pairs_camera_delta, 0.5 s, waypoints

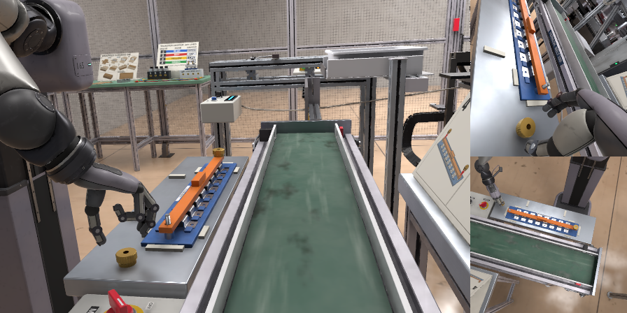R -160 106 575, 5 96 26, 86 -17 48, 46, tips 12 10 105, 20 68 105, 6 68 105, -8 34 55. Base. Camera 1138, -5 -96 -26

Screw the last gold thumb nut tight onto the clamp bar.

position x=+1 y=+27 z=+9 grip=-19 thumb thumb_x=+2 thumb_y=+17 thumb_z=-2 index index_x=+0 index_y=-9 index_z=+0 middle middle_x=+0 middle_y=-9 middle_z=-1 ring ring_x=+0 ring_y=+0 ring_z=-2 | base forward=+0 left=+0 turn_left=+0.0
